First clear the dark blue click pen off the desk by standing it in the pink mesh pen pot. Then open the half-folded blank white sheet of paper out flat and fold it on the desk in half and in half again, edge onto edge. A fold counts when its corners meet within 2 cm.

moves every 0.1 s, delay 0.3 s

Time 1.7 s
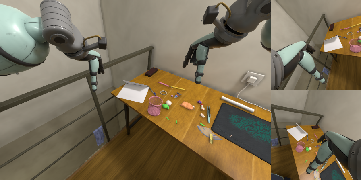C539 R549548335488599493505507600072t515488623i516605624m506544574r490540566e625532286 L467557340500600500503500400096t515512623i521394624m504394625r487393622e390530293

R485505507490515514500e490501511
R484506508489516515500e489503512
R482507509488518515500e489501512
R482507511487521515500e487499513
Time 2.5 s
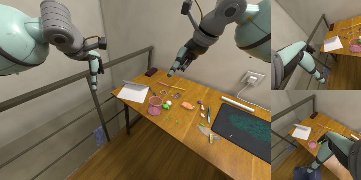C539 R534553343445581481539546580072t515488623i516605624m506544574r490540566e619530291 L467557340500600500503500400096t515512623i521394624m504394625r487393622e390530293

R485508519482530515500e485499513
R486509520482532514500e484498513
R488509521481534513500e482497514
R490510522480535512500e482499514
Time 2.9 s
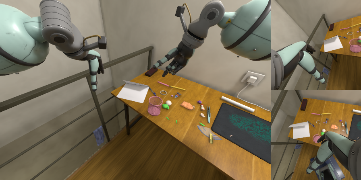C539 R526555351422562490552572546072t515488623i516605624m506544574r490540566e616528295 L467557340500600500503500400096t515512623i521394624m504394625r487393622e390530293

R493510524480536512500e482501514
R495511525480536512500e481500514
R497512525479537511500e480497513
R499511525479538510500e479496513
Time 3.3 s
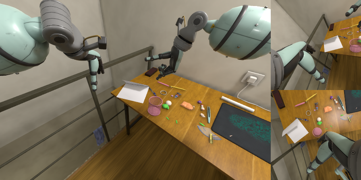C539 R521559362414548516548588497072t515488623i516605624m506544574r490540566e611527298 L467557340500600500503500400096t515512623i521394624m504394625r487393622e390530293

R501510525480539510500e480499513
R503510524480538510500e480501513
R505509524480538510500e479498512
R507509524481538510500e479499512
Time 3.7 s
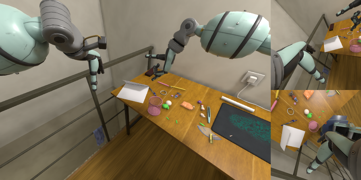C539 R521564375424545547520585451072t515488623i516605624m506544574r490540566e606524301 L467557340500600500503500400096t515512623i521394624m504394625r487393622e390530293

R508508523482537509500e479502512
R509506521482536509500e478501512
R509504520483535510500e478500511
R510502519485535510500e479500511
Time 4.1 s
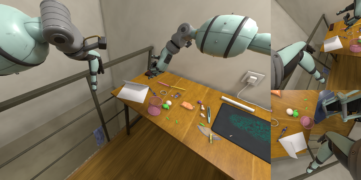C539 R525569387450552569475567430072t515488623i516605624m506544574r490540566e601522303 L467557340500600500503500400096t515512623i521394624m504394625r487393622e390530293

R510501518486533510500e479502511
R510499518487532510500e479503511
R510499516488530510500e479504511
R510497515490528510500e481504510
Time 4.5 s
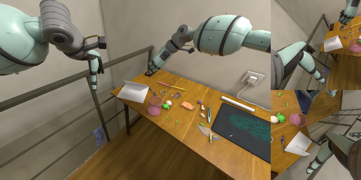C539 R530571396477564573433544440072t515488623i516605624m506544574r490540566e597519305 L467557340500600500503500400096t515512623i521394624m504394625r487393622e390530293

R509495514491526510500e480504510
R508493513492524510500
R508493512493522509500
R507494510494519509500
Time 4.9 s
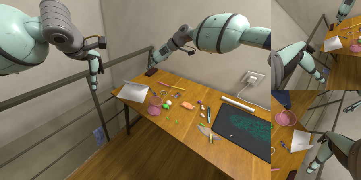C539 R535571403496574567409525468072t515488623i516605624m506544574r490540566e593517306 L467557340500600500503500400096t515512623i521394624m504394625r487393622e390530293

R506493509495517508500
R506493507496515507500
R505492506497513506500
R504494504497511506500e482507509
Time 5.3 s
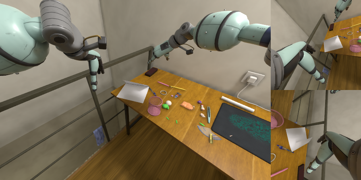C539 R538569409505580559401510494072t515488623i516605624m506544574r490540566e591516307 L467557340500600500503500400096t515512623i521394624m504394625r487393622e390530293

R503495503498509505500
R502495502499507503500
R501497499499504502500
R501498498
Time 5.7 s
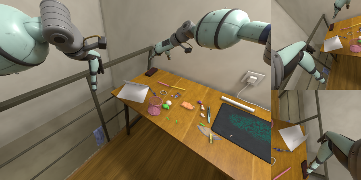C539 R540566412507584555401502510072t515488623i516605624m506544574r490540566e589514307 L467557340500600500503500400096t515512623i521394624m504394625r487393622e390530293

hold
hold
hold
hold
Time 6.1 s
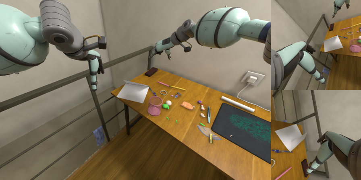C539 R540566413507584553401500513072t515488623i516605624m506544574r490540566e588514307 L467557340500600500503500400096t515512623i521394624m504394625r487393622e390530293

hold
R500498496
hold
R500498496
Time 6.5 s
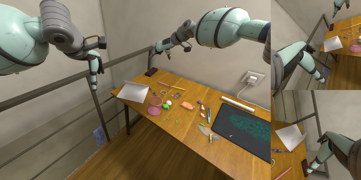C539 R540566413507584553401500513072t515488623i516605624m506544574r490540566e588514307 L467557340500600500503500400096t515512623i521394624m504394625r487393622e390530293

hold
hold
hold
R500502497e488515508 L500502498e503507503
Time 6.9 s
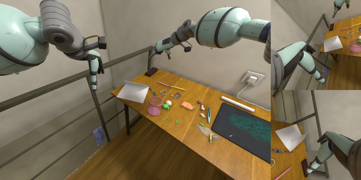C539 R540566412507584553401500513072t515488623i516605624m506544574r490540566e589514307 L467557340500600500503500400096t515512623i521394624m504394625r487393622e390530293

R500507497e488520508 L500507498e503512503
R500514497e488527508 L500514498e503518503
R500520497e488531509 L501520499e503523502
R500522497e488532509 L501522499e502524503
